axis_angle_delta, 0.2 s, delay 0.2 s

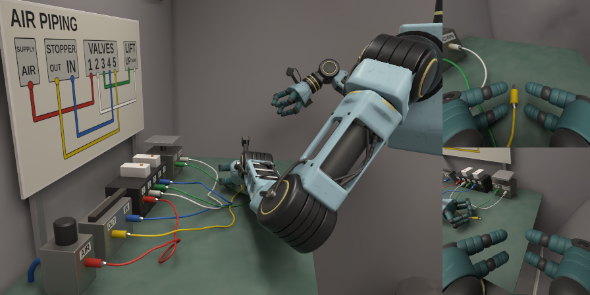R 570 -191 172, 49 66 -57, 80 -60 0, 22, tips 19 -19 109, 19 19 109, -19 19 109, -19 -19 109. L 514 59 27, 67 -62 -41, -68 -74 1, 22, tips 19 19 109, 19 -19 109, -19 -19 109, -19 19 109. Base. Camera -128 888 380, 63 -73 -25, -76 -65 0

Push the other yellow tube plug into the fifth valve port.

right position: 0.0 0.0 0.0; gripper: 2.2; thumb: 0.0 0.0 0.0; index: 0.0 0.0 0.0; middle: 0.0 0.0 0.0; ring: 0.0 -0.1 0.0
left position: 0.5 -0.1 0.1; rotation: 0.13 -0.12 0.98 2.8; gripper: 2.2; index: 0.0 0.0 0.0; middle: 0.0 0.0 0.0; ring: 0.0 0.1 0.0
